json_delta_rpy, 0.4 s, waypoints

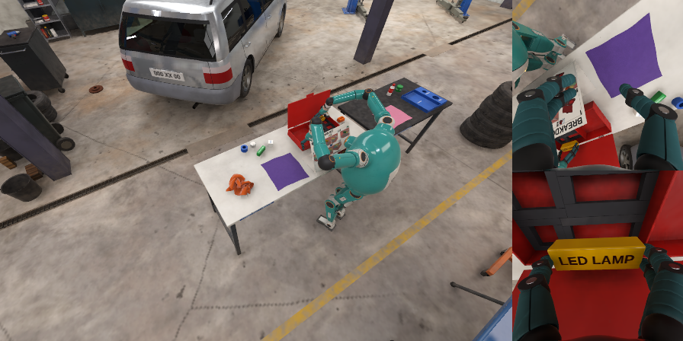R 582 -256 110, 27 -4 -96, 28 96 4, 126, tips 0 -74 146, 12 69 146, -12 68 147. L 322 320 330, 0 0 -100, 77 64 0, 64, tips 0 41 145, 12 -40 147, -12 -40 147. Base. Camera -188 1363 1495, 44 -43 -79, -71 -70 -1

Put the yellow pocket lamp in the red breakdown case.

{"right": {"position": {"x": 5.2, "y": 3.9, "z": -35.8}, "rotation": {"roll": 0.3, "pitch": -0.6, "yaw": -0.1}, "grip": 0.88, "thumb": {"thumb_x": 0.0, "thumb_y": 17.2, "thumb_z": 5.1}, "index": {"index_x": 0.0, "index_y": -13.7, "index_z": 3.3}, "middle": {"middle_x": 0.0, "middle_y": -15.9, "middle_z": 3.6}}, "left": {"position": {"x": -0.5, "y": -0.3, "z": 0.4}, "grip": 0.50, "thumb": {"thumb_x": 0.0, "thumb_y": -0.3, "thumb_z": 0.4}, "index": {"index_x": 0.0, "index_y": -0.5, "index_z": 0.1}, "middle": {"middle_x": 0.0, "middle_y": 0.0, "middle_z": -0.7}}, "base": {"forward": -0.1, "left": 0.1, "turn_left": 0.0}}
